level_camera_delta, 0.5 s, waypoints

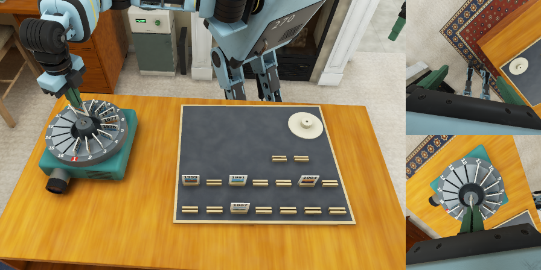R -345 607 574, 0 100 1, 40 -1 92, 2. L 605 534 802, 0 100 0, -83 0 -56, 110. Base. Camera 818, 0 80 60, 100 0 0

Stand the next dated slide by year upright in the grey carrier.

R433529527500505501498 L500500500 B500500500
